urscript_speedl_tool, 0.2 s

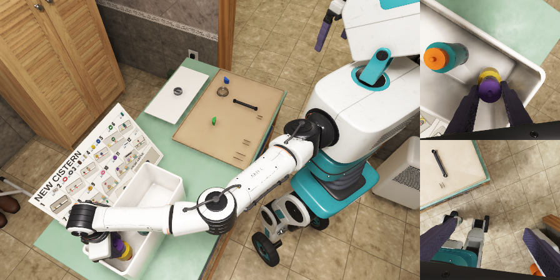R 457 670 893, 0 100 0, 84 0 54, 128. L -287 880 202, 0 100 0, 23 0 -97, 41. Base. Camera 1849, 0 83 55, 100 0 0

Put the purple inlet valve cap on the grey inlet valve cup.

speedl(in_tool([0.000, 0.000, 0.000, 0.00, 0.00, 0.00]), a=5) # right
rq_move(0) # right
speedl(in_tool([0.000, 0.000, 0.000, 0.00, 0.00, 0.00]), a=5) # left
rq_move(152) # left
set_base([0.000, 0.000, 0.00])
